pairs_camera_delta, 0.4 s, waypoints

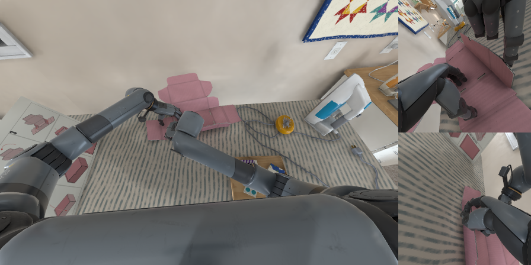R -83 30 662, 23 35 91, -90 -27 34, 0, tips 35 77 95, 29 110 121, 6 40 65, -13 38 59. L -149 -56 768, 0 51 86, -97 21 -12, 69, tips 17 -4 123, 27 -89 125, 6 -89 124, -17 -91 121. Base. Head -5 59. Camera 1553, 0 -52 -86

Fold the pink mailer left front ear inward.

R: position x=-1 y=-41 z=+27 rotation rx=-0.1 ry=-0.1 rz=+0.1 thumb thumb_x=+0 thumb_y=+0 thumb_z=+1 index index_x=+0 index_y=+0 index_z=+0 middle middle_x=+0 middle_y=+0 middle_z=+0 ring ring_x=+0 ring_y=+0 ring_z=+0 | L: position x=-3 y=+7 z=+12 rotation rx=-0.6 ry=-1.1 rz=+0.5 grip=-1 thumb thumb_x=-1 thumb_y=-2 thumb_z=+0 index index_x=+0 index_y=+0 index_z=+1 middle middle_x=+0 middle_y=-1 middle_z=+1 ring ring_x=+0 ring_y=+0 ring_z=+0 | head pan=+0.1 tilt=-0.1
